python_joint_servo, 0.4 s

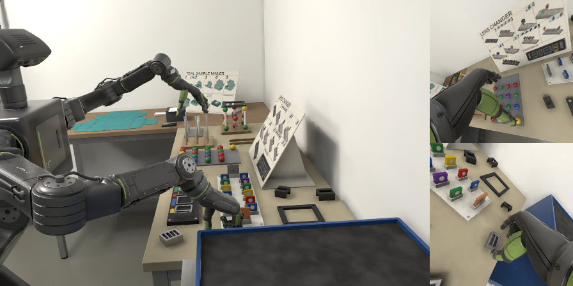R joints 83 44 -91 96 -123 58 -130, 577 -175 46, 0 0 -100, 98 19 0, 37, tips 15 11 124, 15 83 125, 7 43 74, -10 40 66, -22 39 59. L joints 100 73 -76 103 70 -89 49, 490 418 241, 0 -1 -100, -92 -39 0, 96, tips 15 12 123, 21 -106 124, 4 -106 125, -13 -107 122, -28 -104 102. Torso joints 390. Base. Camera 557 -1056 558, 1 96 -29, 100 -3 -6
right.servo_j([1.452, 0.776, -1.584, 1.670, -2.141, 1.015, -2.276])
right.gripper.move(0.037)
right.move_thumb(0.015, 0.011, 0.124)
right.move_index(0.015, 0.083, 0.125)
right.move_middle(0.007, 0.043, 0.074)
right.move_ring(-0.010, 0.040, 0.066)
right.move_little(-0.022, 0.039, 0.059)
left.servo_j([1.748, 1.281, -1.320, 1.803, 1.214, -1.553, 0.856])
left.gripper.move(0.096)
left.move_thumb(0.015, 0.012, 0.123)
left.move_index(0.021, -0.106, 0.124)
left.move_middle(0.004, -0.106, 0.125)
left.move_ring(-0.013, -0.107, 0.122)
left.move_little(-0.028, -0.104, 0.102)
torso.move(0.390)
base.move(0.000, 0.000, 0.000)

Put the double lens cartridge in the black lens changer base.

right.servo_j([1.431, 0.773, -1.591, 1.669, -2.162, 0.996, -2.269])
right.move_index(0.015, 0.082, 0.125)
right.move_middle(0.007, 0.043, 0.073)
right.move_little(-0.021, 0.040, 0.060)
base.move(0.000, 0.000, -0.001)
